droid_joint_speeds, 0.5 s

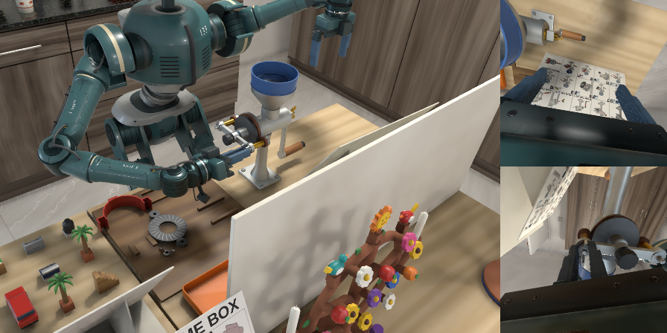R joints 51 47 -60 94 -26 51 71, 475 -61 971, 0 100 0, -93 0 -36, 17. L joints 128 47 -97 88 116 -111 44, 440 265 1150, 0 0 -100, 0 100 0, 110. Torso joints 330. Base. Camera 1192 -697 1682, -58 54 -62, 64 77 7

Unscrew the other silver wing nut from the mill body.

[-0.25, -0.12, 0.40, 0.02, -0.36, 0.11, -1.52, 1.00, 0.00, 0.00, 0.00, 0.00, 0.00, 0.00, 0.00, 0.00, 0.000, 0.000, 0.000, 0.000]
